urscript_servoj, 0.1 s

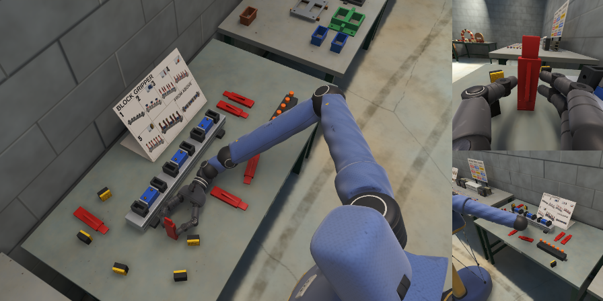R joints 61 62 -99 102 0 46 142, 648 -147 78, 0 100 -9, 100 0 0, 40, tips 0 -31 177, 15 32 178, -15 32 178. Torso joints 730. Base. Camera 198 259 1379, 28 -50 -82, -87 -49 0
servoj([1.0579, 1.0760, -1.7325, 1.7860, -0.0060, 0.8086, 2.4785])
rq_move(188)
set_thumb([0.000, -0.031, 0.177])
set_index([0.015, 0.032, 0.178])
set_middle([-0.015, 0.032, 0.178])
set_torso([0.730])
set_base([0.000, 0.000, 0.0000])

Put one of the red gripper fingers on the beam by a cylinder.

servoj([1.1829, 1.1016, -1.7508, 1.8743, -0.2423, 0.6334, 2.4304])
rq_move(160)
set_thumb([0.000, -0.042, 0.177])
set_index([0.015, 0.039, 0.178])
set_middle([-0.015, 0.039, 0.178])
